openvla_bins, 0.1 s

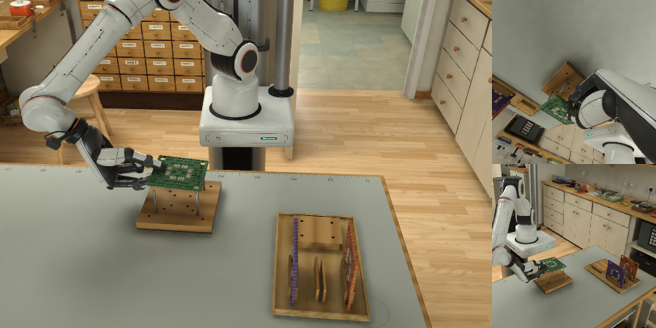R -212 15 1151, 99 6 10, -11 82 57, 2, tips 21 54 176, 34 77 178, 9 77 178, -15 61 80, -31 59 73. Base. Camera 772, 1 -83 -56

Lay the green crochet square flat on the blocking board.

128 129 129 128 127 127 0 128 128 128 128 128 128 128 128 128 128 128 128 128 128 128 128 128 128
